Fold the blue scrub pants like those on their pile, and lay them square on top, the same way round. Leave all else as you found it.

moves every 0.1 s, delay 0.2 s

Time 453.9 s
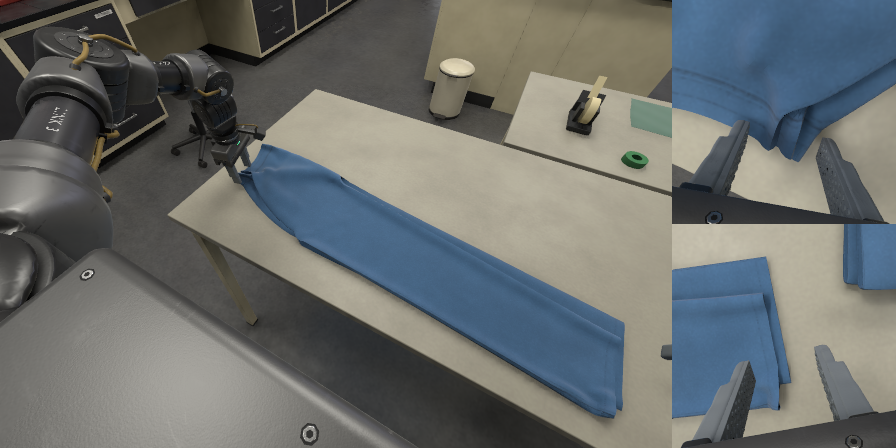C552 R633624281513597522587499450050e651534217 L434651414504600508474509404070e412554357 E530552

L499497498500497499500
L498494498501494498500
L498489499501492498500
L498485498501491498500
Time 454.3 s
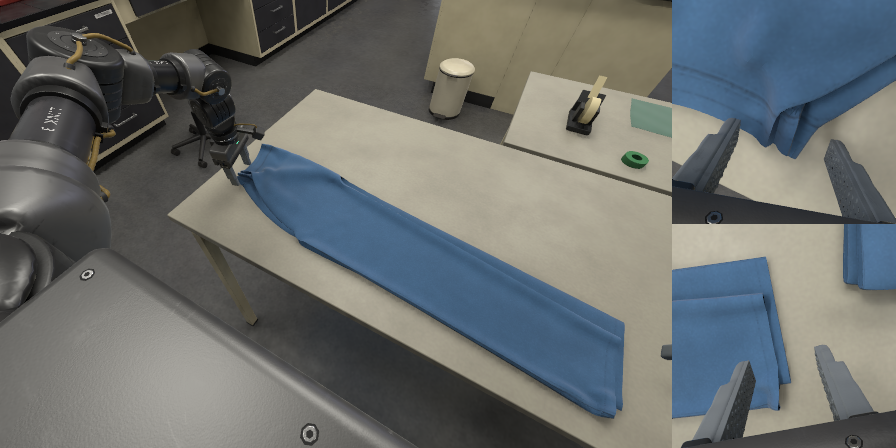C552 R633624281513597522587499450050e651534217 L433650414504600508476509403070e410553357 E530552

L498482498501491498500
L499481498501492498500
L498481499501492499500
L498482500501491499500
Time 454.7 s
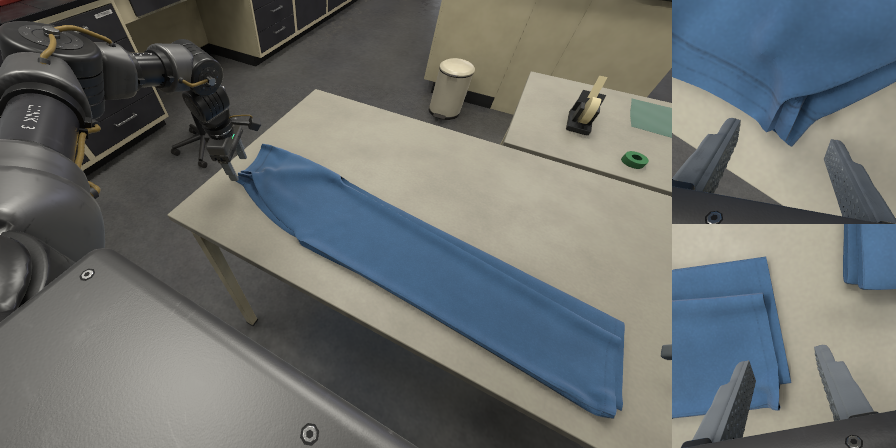C552 R633624281513597522587499450050e651534217 L432643413506599511490511401070e405550354 E530552

L498485500500489497500
L499487500499486496500
L499488500497484495500
L498489501497482494500
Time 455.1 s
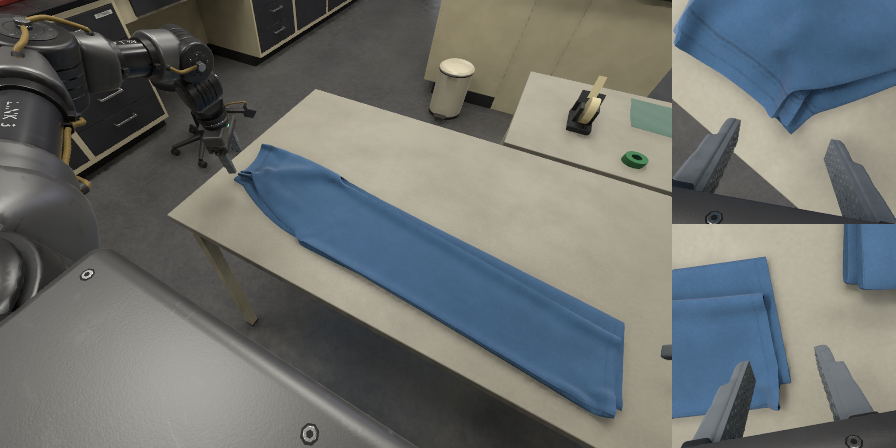C552 R633624281513597522587499450050e651534217 L432637413508599512505512401070e401548353 E530552

L497489502497481494500
L496489502497480494500
L497489502496480494500
L496491501496480494500
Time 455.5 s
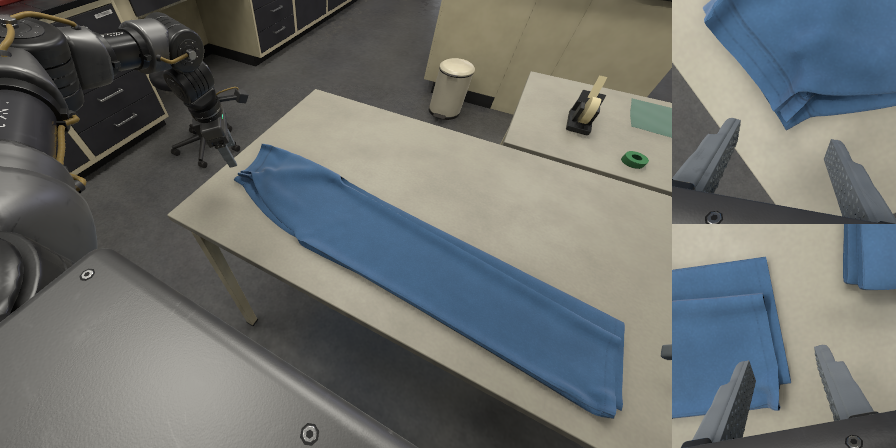C552 R633624281513597522587499450050e651534217 L431632414513599511532506405070e400547352 E530552

L496491502497481494500
L495491502497481494500
L495491503497481494500
L495492503497480494500
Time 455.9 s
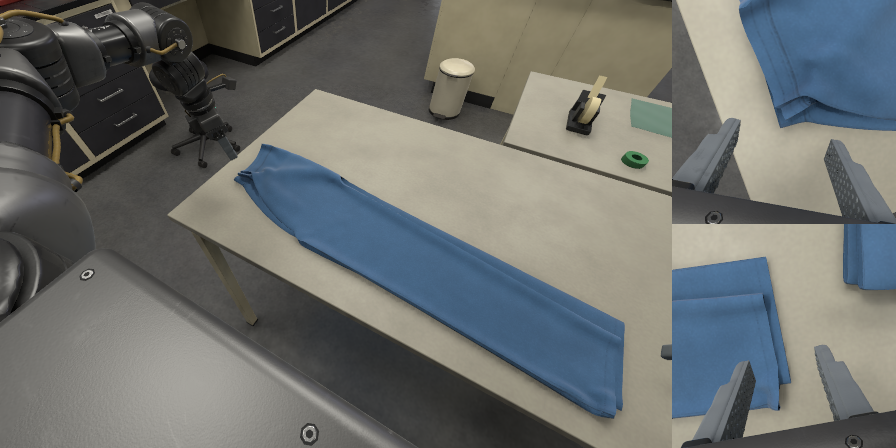C552 R633624281513597522587499450050e651534217 L429629415518598510556498417070e398547350 E530552

L495493503497480494500
L494493503497481494500
L494493503497481494500
L494494503497482494500
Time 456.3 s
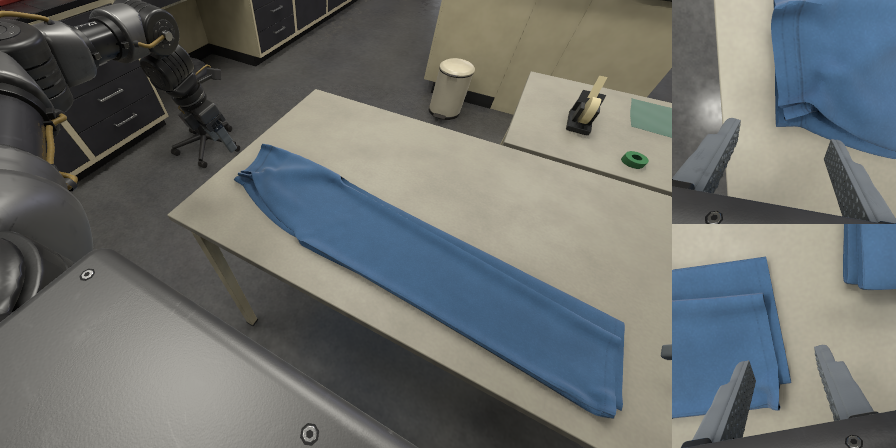C552 R633624281513597522587499450050e651534217 L427626416524596512576489436070e396548349 E530552

L496496502498488496500
hold
hold
hold
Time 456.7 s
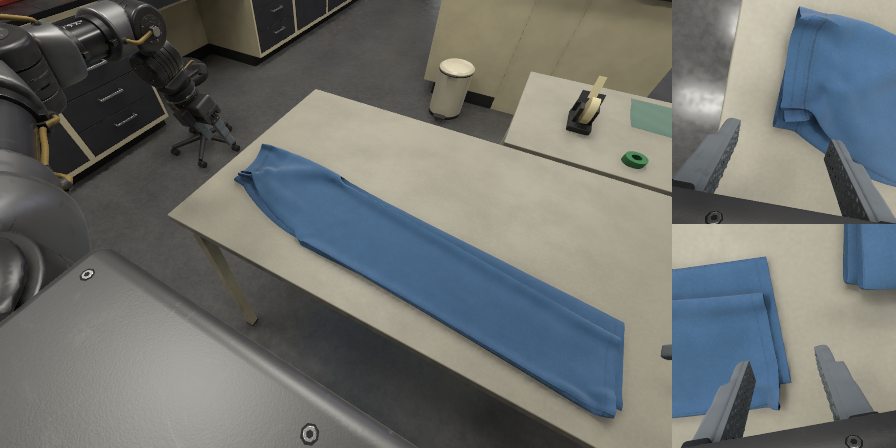C552 R633624281513597522587499450050e651534217 L425624417527595514585483450070e394548348 E530552

B501500497
B504500487
B508500472
R502501500 L503500501 B513500457
R503502499 L505500501 B517499444
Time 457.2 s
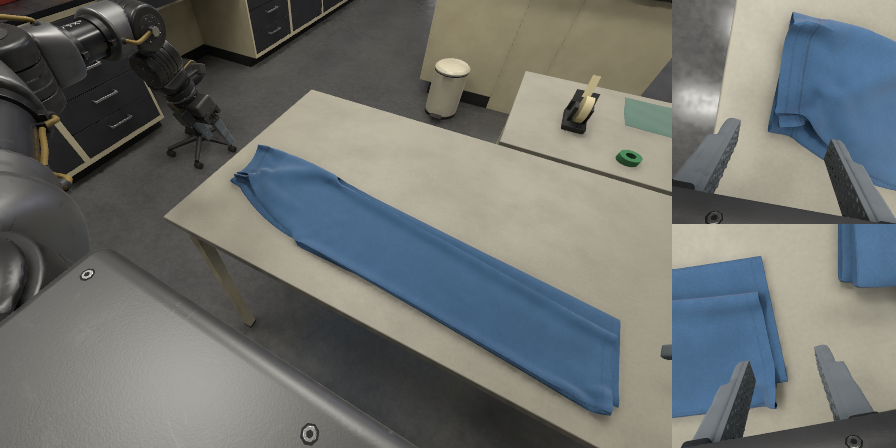C552 R633624281514597522587499450050e652534217 L426624417527595514585483450070e395548348 E530552

B520499433
R502501499500501500500 L503500501 B521499427
B523498423
B523498421
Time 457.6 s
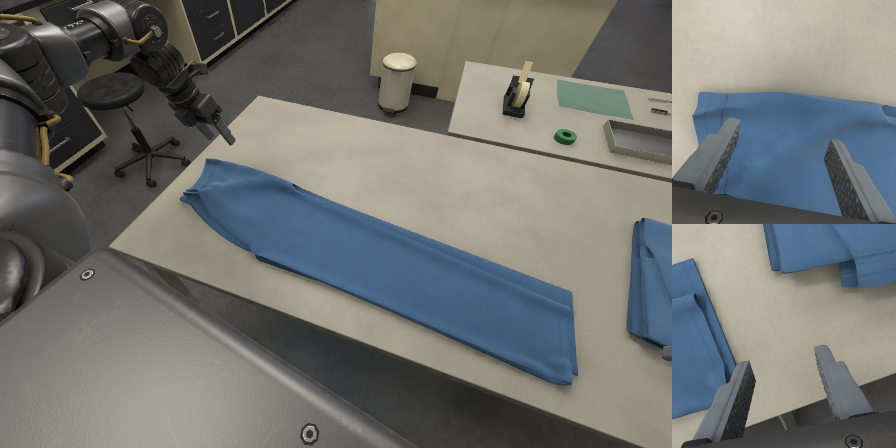C552 R633624281514597522586499450050e651535216 L426624417527595513585483450070e394548348 E530552

B523498425
L501499499 B521499431
L500499499 B519499439
B515499449
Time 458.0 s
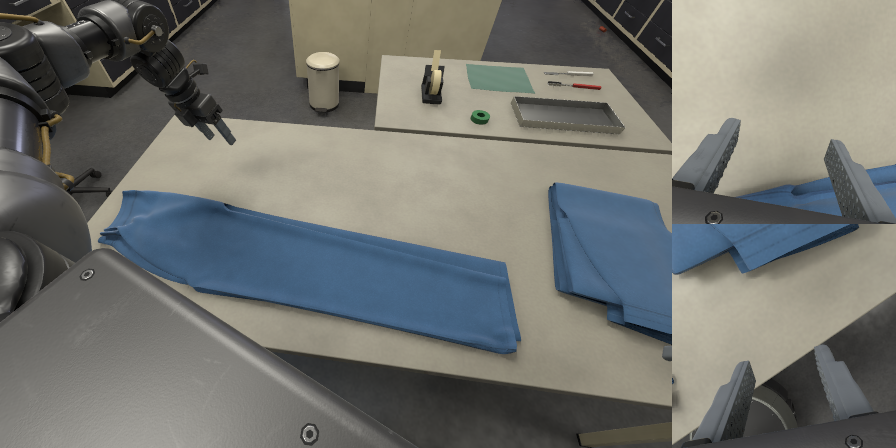C552 R633624281514597522586499449050e651535216 L426624417527595513585483450070e394548348 E530552

R498499499 B512499460
L498500499 B507500476
R498499501 L497500499
R498499501500499500500 L496500498
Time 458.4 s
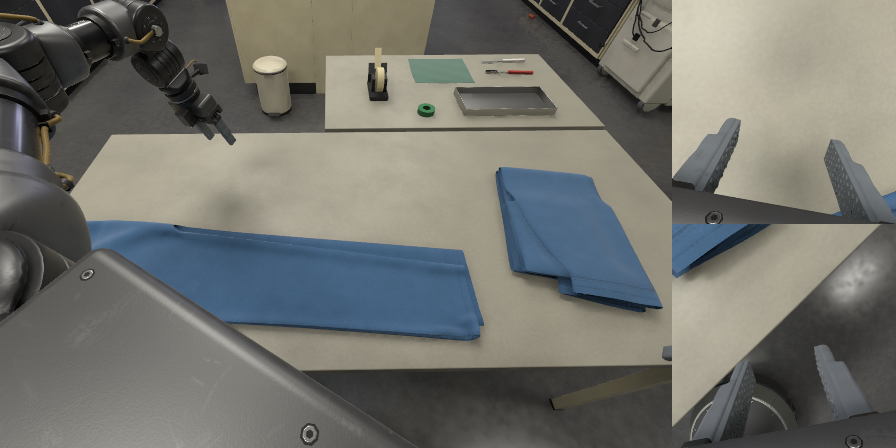C552 R633625281514597522586499449050e651535217 L426624417527595513585483450070e394548348 E530552

hold
hold
hold
L512500493500499501500
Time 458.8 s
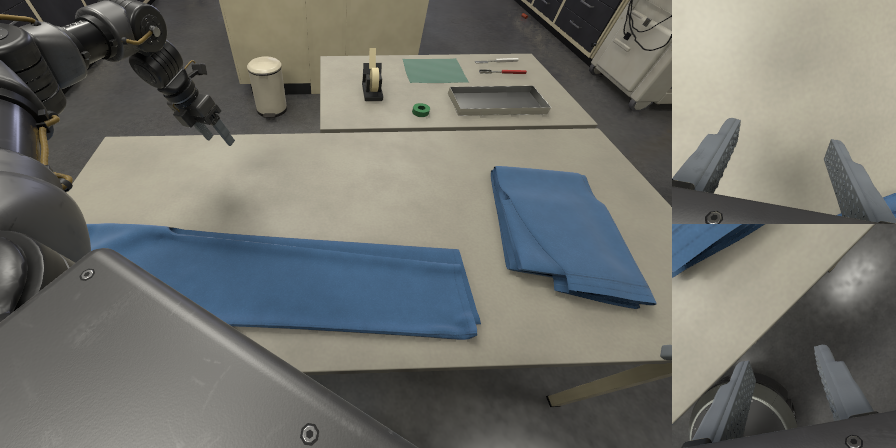C552 R633624281514597522587499450050e652535217 L426624417527595514585483450070e394548348 E530552

L521500485500498502500
L528500478500498502500
L532499477500497502500
L535500475500497502500
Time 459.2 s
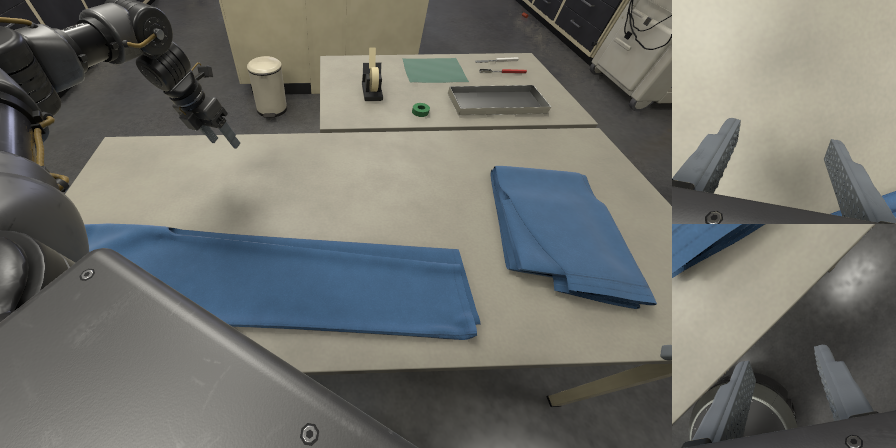C552 R633624281513597522587499450050e651535217 L432624412525596514586485452070e392549346 E530552

L538500474499497503503
L539501472499497503500
L540501472499496503500
L541501471499496503495
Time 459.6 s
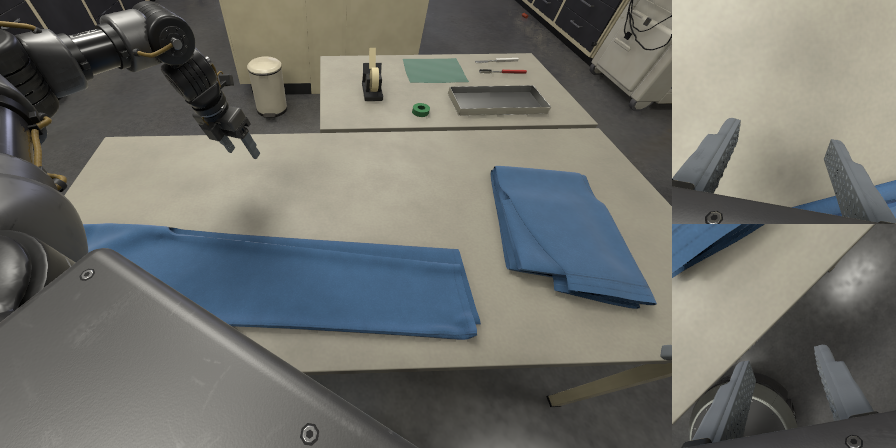C552 R633624281513597522587499450050e651535217 L447624401520597515589488456073e392549347 E530552

Re500501500 L544500470499496503500e522494514
L545501470500496503500e527488515
L545501470500496504505e534483517
L546501469499496504500e541480518
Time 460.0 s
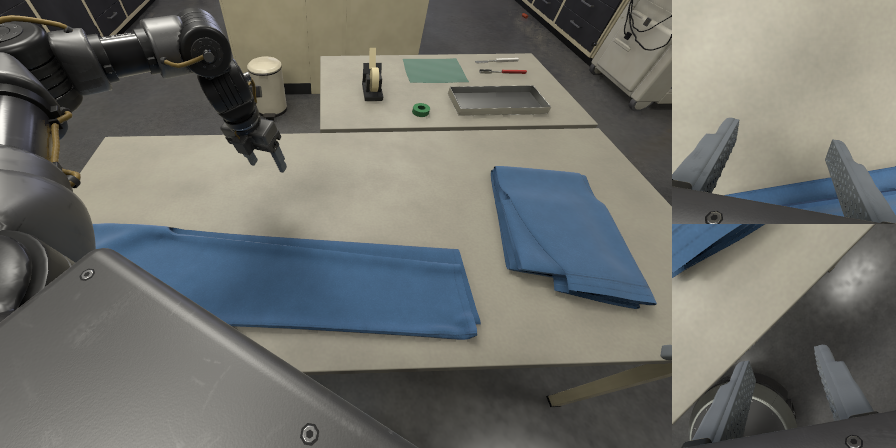C552 R633624281513597522587499450050e651535217 L464625390515598516592492462068e401547352 E530552

L547501468499495504500e548479518
L547502468499495504500e554478516
L546502469499495504500e559482514
L546501469499495504503e563484510
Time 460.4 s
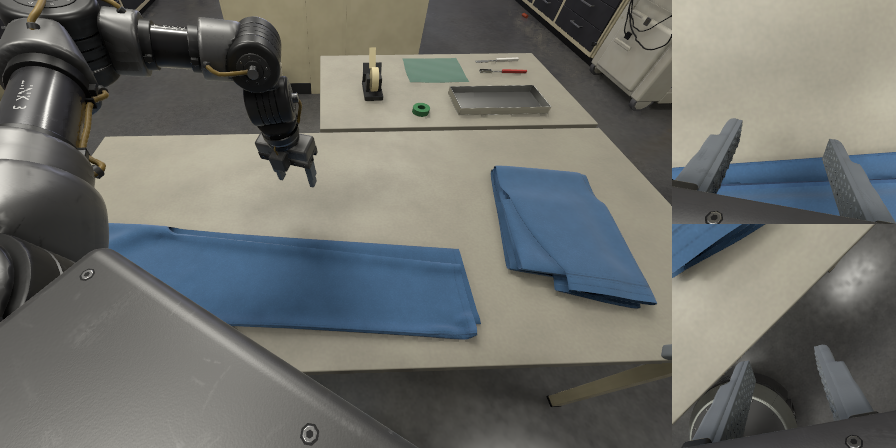C552 R633624281513597522587499450050e651535217 L482625377509598516595497468067e419539359 E530552

L546502469499495504497e565484506
L544503469499495505500e565487502
L544502470500495504500e565491498
L543503471500495504497e566489492
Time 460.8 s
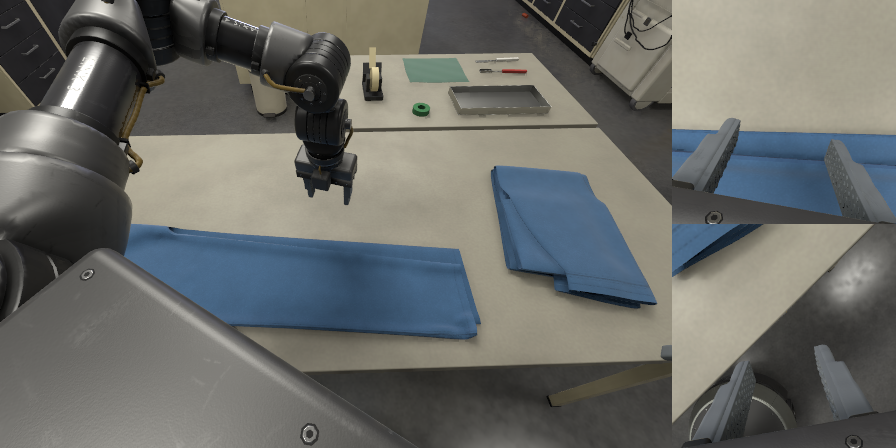C552 R633624281513597522587499450050e651535217 L501626365502599515597502474066e445533362 E530552

L543503473499495504500e564490488
L540502475499495505500e559495486
L540502475499495504500e556496483
L537503477499495503500e551494480
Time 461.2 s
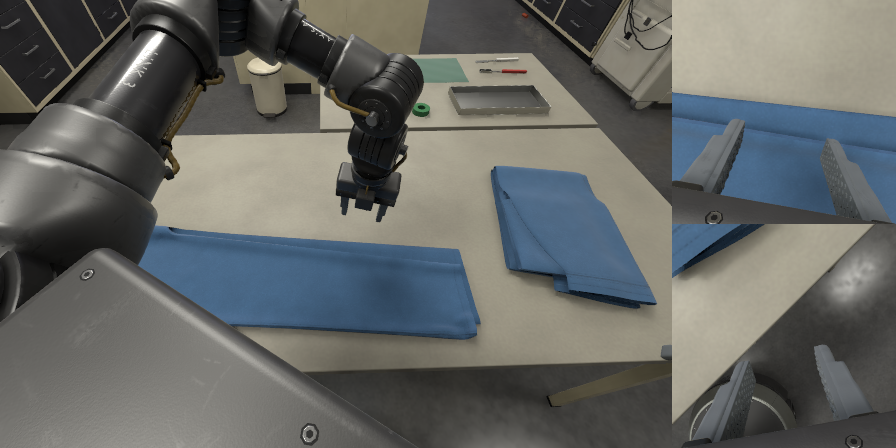C552 R633624281513597522587499450050e651535217 L518628354494599514598509481063e471530358 E530552

L537504478498496501500e543497481
L535505479498496500500
L534506480498496499500
L532508481498496499500
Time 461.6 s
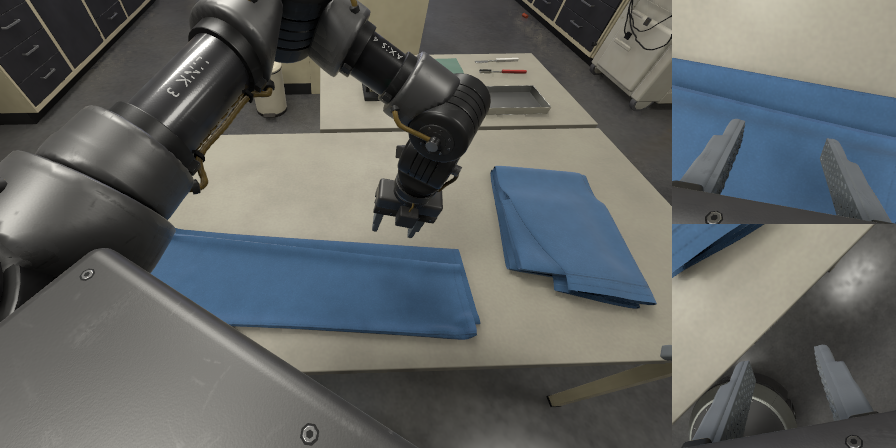C552 R633624281513597522587499450050e651535217 L532629345490599512599511487063e489529351 E530552

L530509481497497499500
L528509482497497500500
L528509483498497500500
L526510485498497499500
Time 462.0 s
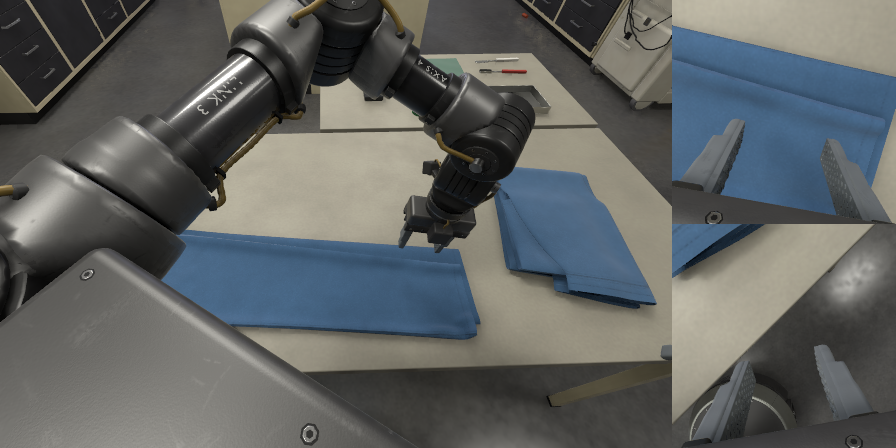C552 R633624281513597522587499450050e651535217 L545632337490599508599510492063e500534345 E530552

L524510486498497499500
L522510487498497499500
L521510488498497500500
L520509490498497499500
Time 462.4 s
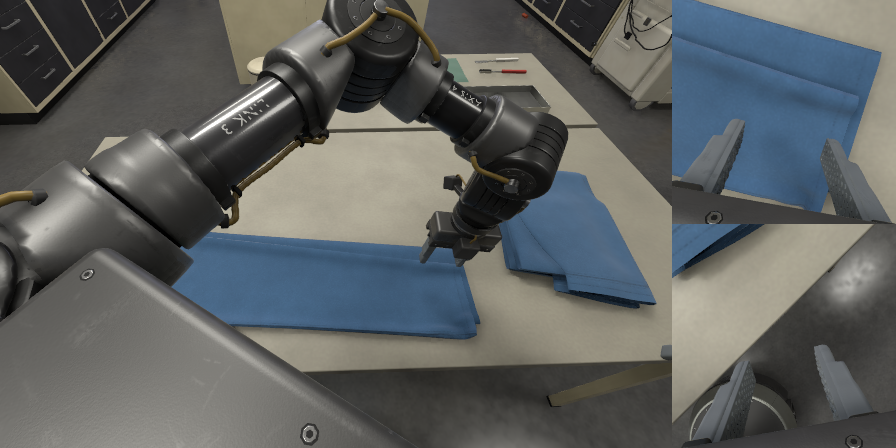C552 R633624281513597522587499450050e651535217 L555636331490599505599510496063e508539339 E530552

L518509490498497499500
L516509491
L514509492499498500500
L513507494499498500500
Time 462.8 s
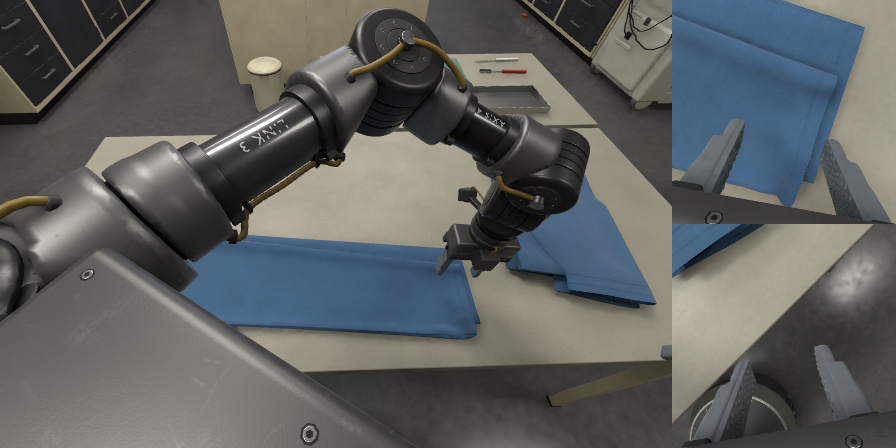C552 R633624281513597522587499450050e651535217 L562640327491600501600509499063e514544334 E530552

L511506495499498500500
L507504497
hold
L500500500
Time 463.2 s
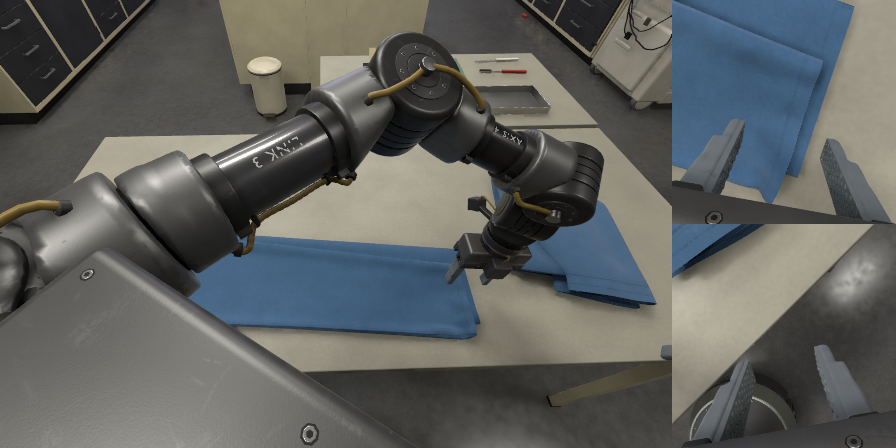C552 R633624281513597522587499450050e651535217 L567643325490600500600510502063e518547330 E530552

hold
hold
L500503500
L500507500
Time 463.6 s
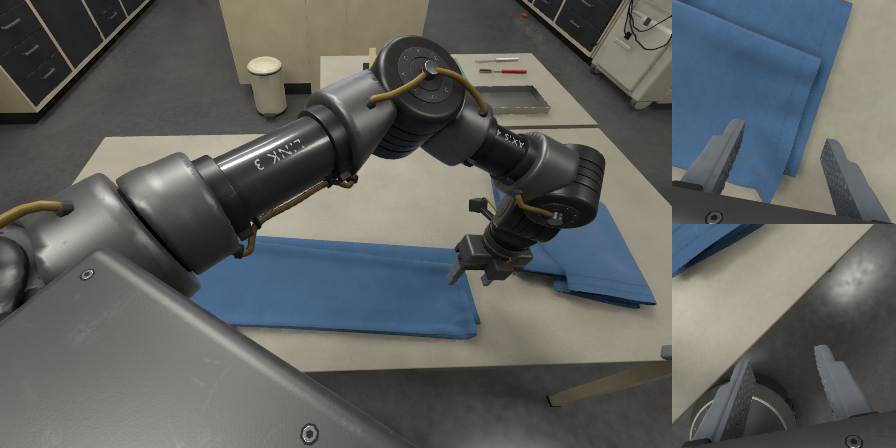C552 R633624281513597522587499450050e651535217 L567643325491600500600509502063e518547330 E530552

L500511499
L500513499500500499500
L500515499
L500515500
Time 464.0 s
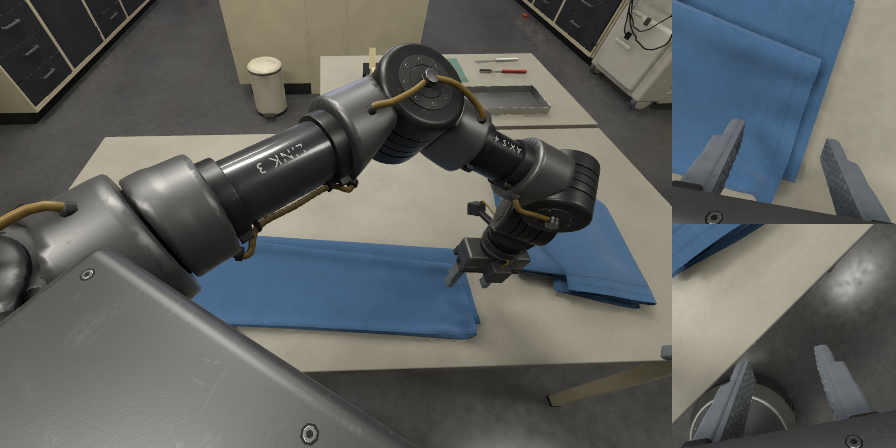C552 R633624281513597522587499450050e651535217 L567646325491600500600509502063e518549330 E530552

L500515500
L500514499500499500500
L500512499
L500509500
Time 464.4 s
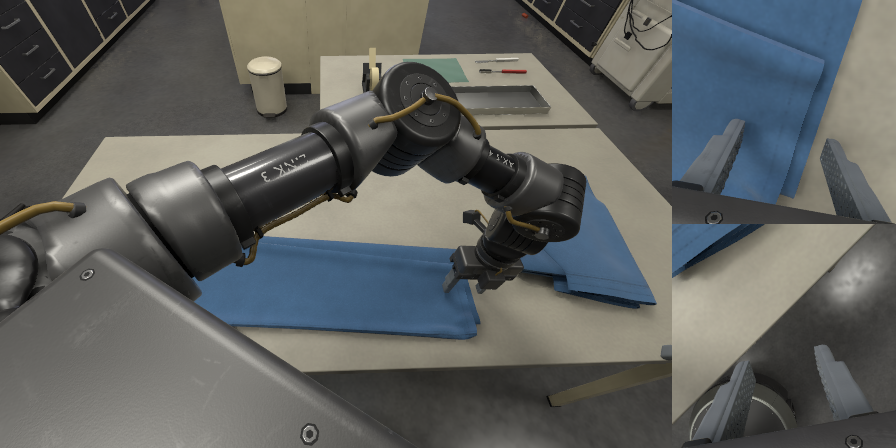C552 R633624281513597522587499450050e651535217 L567653325491600500600509502063e519554329 E530552

L500505501
L500502500
hold
hold
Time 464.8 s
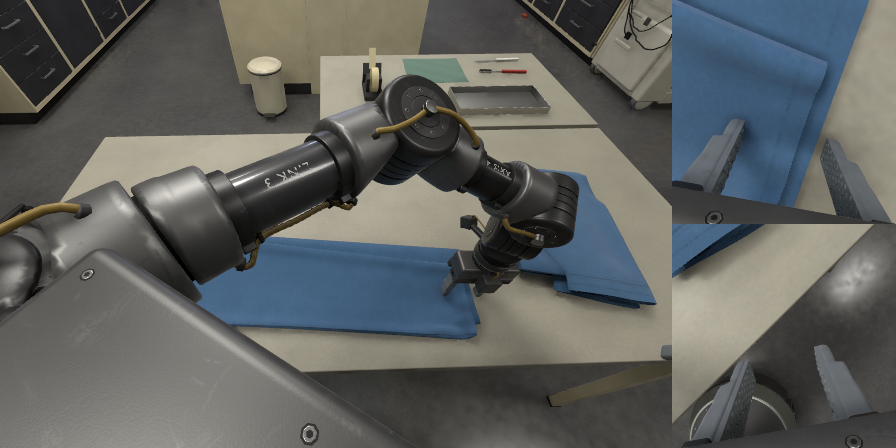C552 R633624281513597522587499450050e651535217 L567655325491600500600509502063e519556329 E530552

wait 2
L500501501
L500502501
L500503500
hold
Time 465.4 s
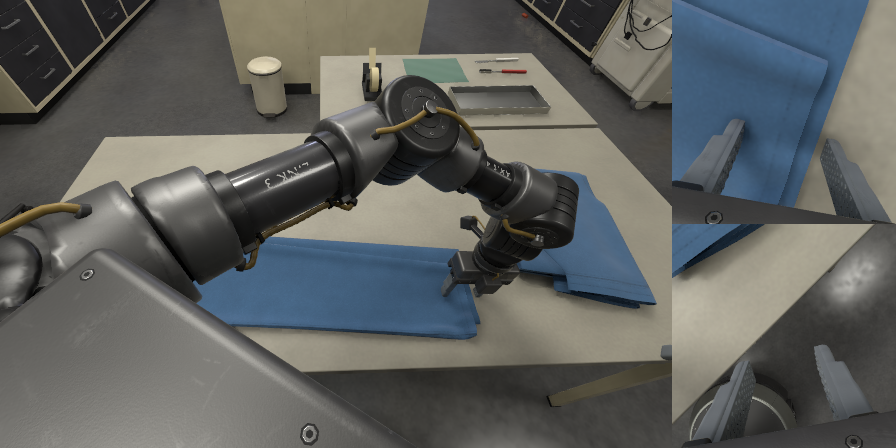C552 R633624281513597522587499450050e651535217 L567656325491600500600509502063e519557329 E530552

L499503499
hold
L499502499499500500500
hold
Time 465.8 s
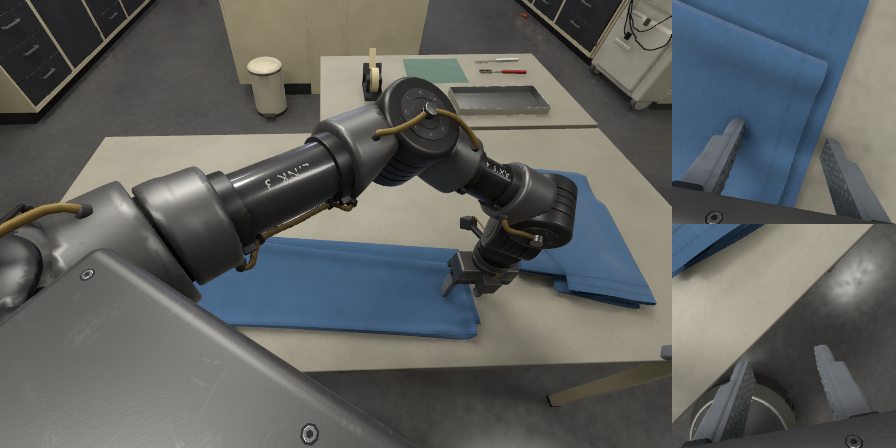C552 R633624281513597522587499450050e651535217 L567656325492600500600508503063e519557329 E530552

hold
hold
L500503499
hold
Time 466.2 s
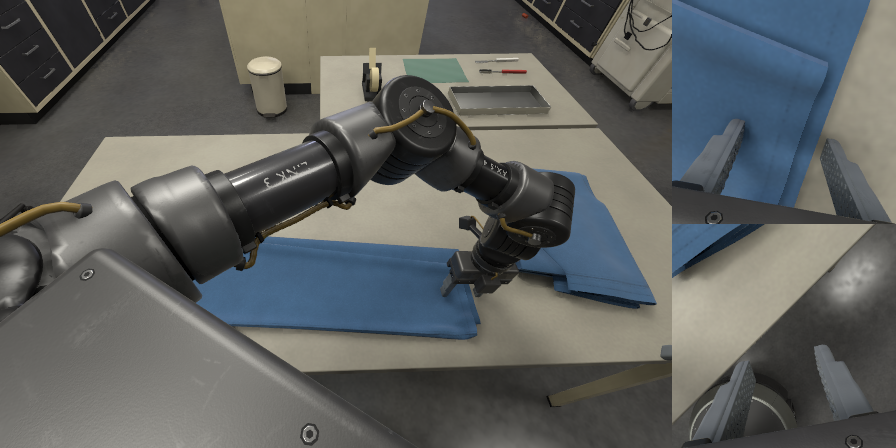C552 R633624281513597522587499450050e651535217 L567656325492600500600508503063e519557329 E530552

hold
hold
L499503499500501501494
L498502499
L497502499500500501494
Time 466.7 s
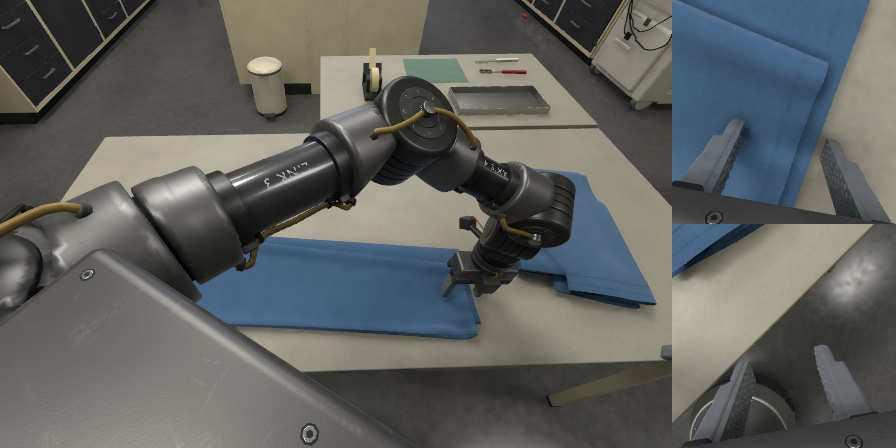C552 R633624281513597522587499450050e651535217 L567656325492600500600508503063e519557329 E530552

L496502499500500502495
L495502500
L496502500500500502494
L495503500
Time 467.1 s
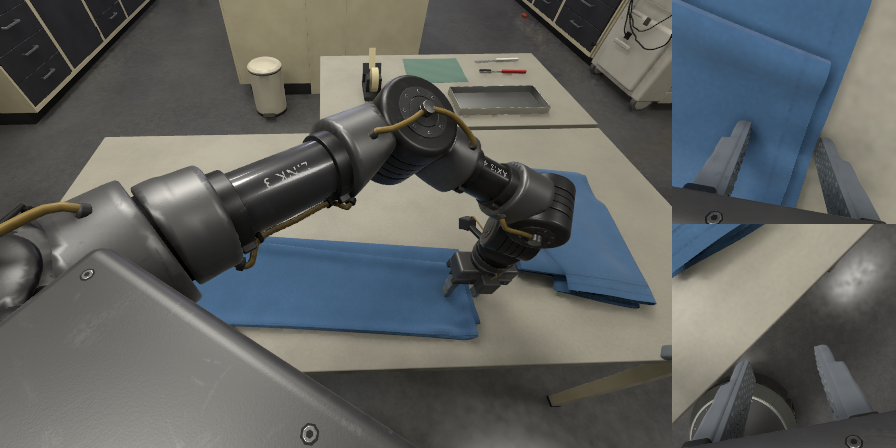C552 R633624281513597522587499450050e651535217 L567656325492600500600508502053e519557329 E530552

L496502500499500501494
L495502500499500502500
L495502500500500502494
L495503500
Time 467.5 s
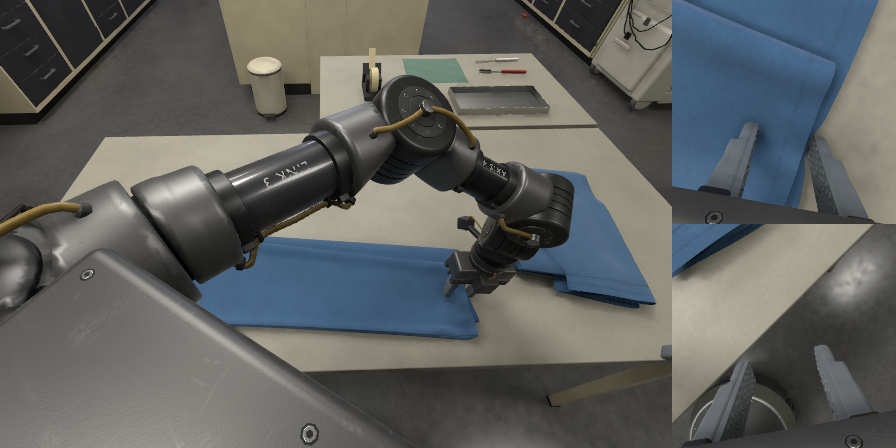C552 R633624281513597522587499450050e651535217 L566656325491600499600509502042e519557330 E530552

L496502499500500501495
L495502499
L496502500500500502494
L496502500
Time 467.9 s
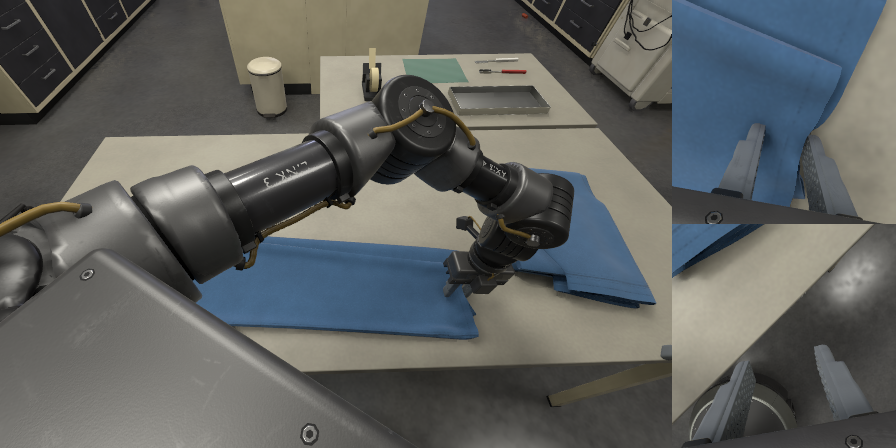C552 R633624281513597522587499450050e651535217 L564656325489599500599511502032e518557330 E530552

L497502500500500501494
L497503500
L497502500500500501495
L496502500
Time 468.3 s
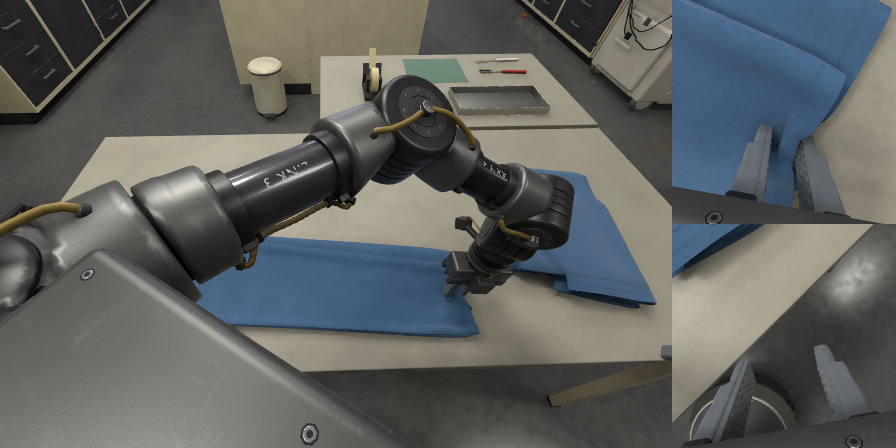C552 R633624281513597522587499450050e651535217 L563656325488599500599512502021e519557330 E530552

L497503500500500501494
L497502499
L497502499499500501496
L496502500
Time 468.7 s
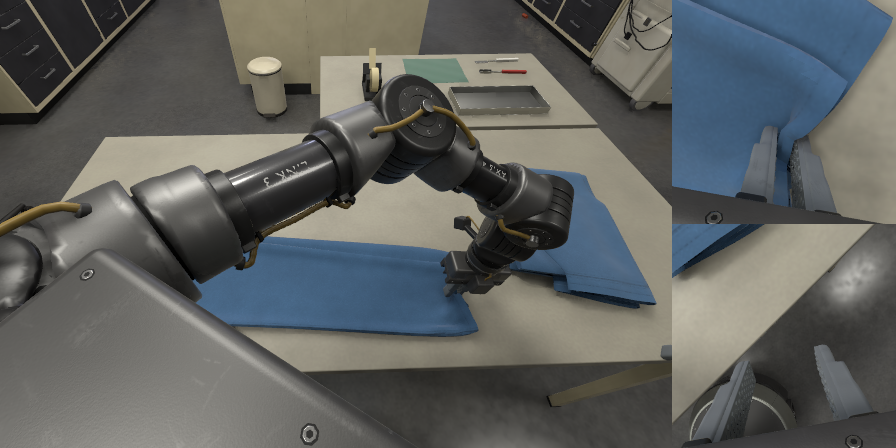C552 R633624281513597522587499450050e651535217 L562656325486599500599514503013e519556330 E530552

L497503500500500501500
L497502500
L498502500500500501496
hold
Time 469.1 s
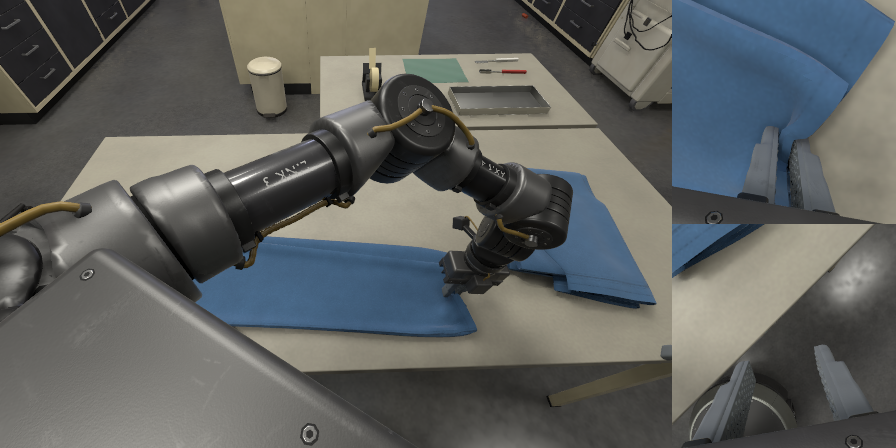C552 R633624281513597522587499450050e651535217 L561656325485599500599515502011e519556330 E530552

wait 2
L500500500
L498497500500500497500
L497494500500500495500
L496489501500500492497
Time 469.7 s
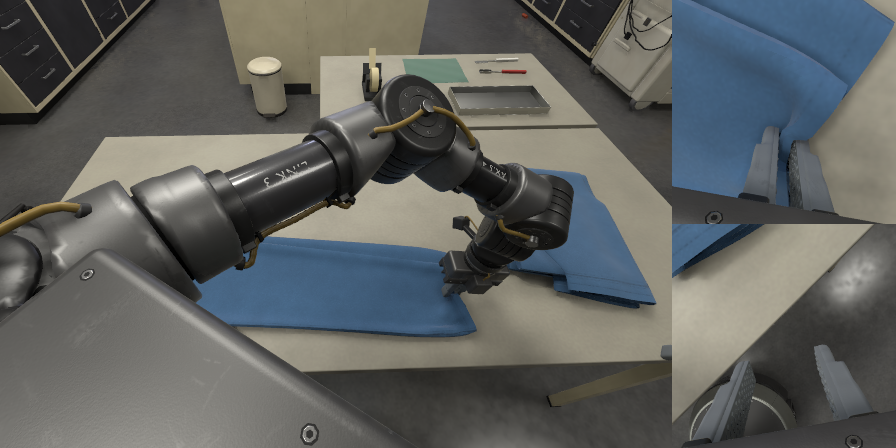C552 R633624281513597522587499450050e651535217 L561655325485599499599515502010e518556330 E530552

L496486500500501491497
L494484501501500490500
L493483500500500490497
L491482500500500489500
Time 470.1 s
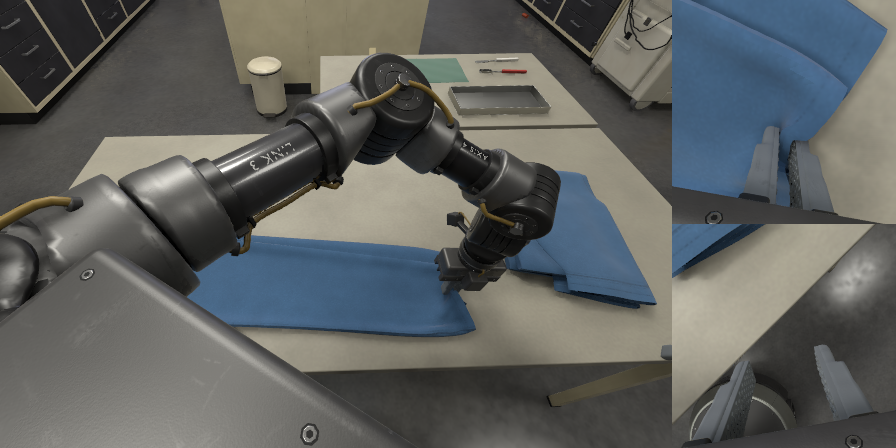C552 R633624281513597522587499450050e651535217 L560651325496600500600504502010e509552339 E530552

L490483500500500488500
L488483501500500487500
L486484501500500487500
L484484501500500486497
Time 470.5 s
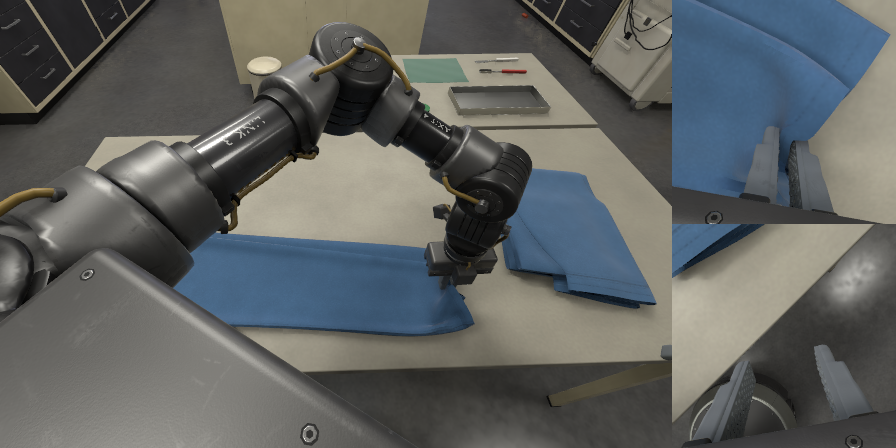C552 R633624281513597522587499450050e651535217 L556644325512599501599488502006e497548349 E530552

L482485500500500486500
L479485501500500486500
L476486501500501486500
L475487501500501487500e451502515
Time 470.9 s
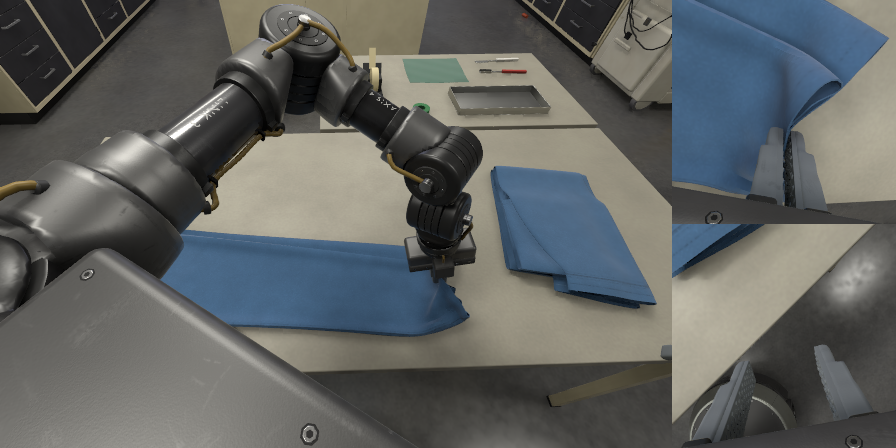C552 R633624281513597522587499450050e651535217 L550638325531595501595469502004e480547357 E530552

L473488501500500487504
L473489501500500487500
L472490501500500488500
L473491502500500489500
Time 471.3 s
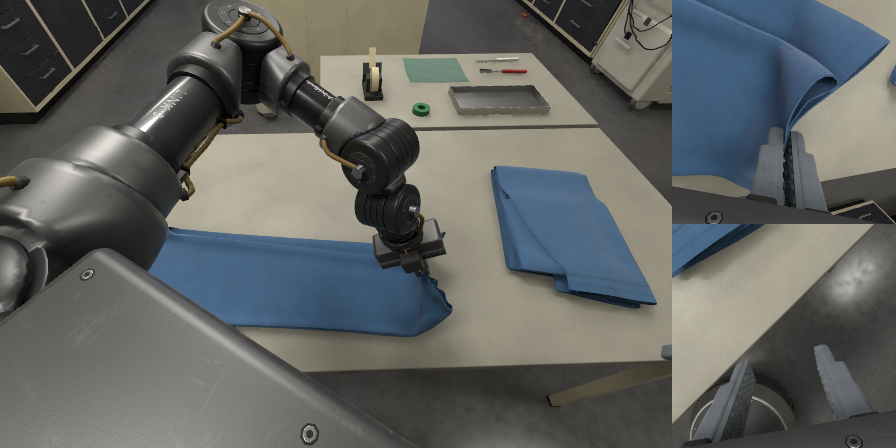C552 R633624281513597522587499450050e651535217 L539632326547588501588453501005e459549363 E530552

L475493501500500490500
L478494501500500491500
L481495501500500492500
L488497500500500495500
